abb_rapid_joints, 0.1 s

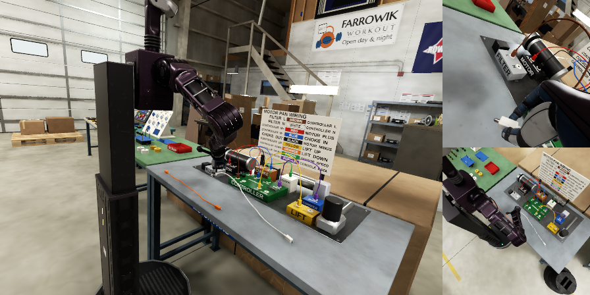R joints 5 67 -58 124 16 -33 40, 296 -170 93, -4 7 -100, 82 58 1, 4, tips 14 27 104, 14 48 105, 6 38 54, -8 35 48, -18 35 44. Torso joints 882. Base. Camera -319 -919 463, 63 74 -24, 77 -63 8
MoveAbsJ [5.1,66.9,-58.4,124.2,16.1,-32.9,39.9], vmax, fine, tool0;
g_MoveTo 3.8;
Set_thumb [13.7,26.7,104.5];
Set_index [13.9,48.2,105.2];
Set_middle [5.6,37.9,54.0];
Set_ring [-8.0,34.9,47.9];
Set_little [-18.2,34.7,43.5];
Set_torso [881.6];
Set_base [0.0,0.0,0.0];

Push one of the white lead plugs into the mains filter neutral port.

MoveAbsJ [7.9,61.9,-60.6,127.2,11.4,-42.0,33.7], vmax, fine, tool0;
g_MoveTo 0.0;
Set_thumb [14.3,33.8,102.4];
Set_index [14.8,41.7,103.0];
Set_middle [5.6,37.9,54.1];
Set_ring [-8.1,35.0,47.7];
Set_little [-17.8,34.2,44.0];
Set_base [0.0,-0.1,0.0];
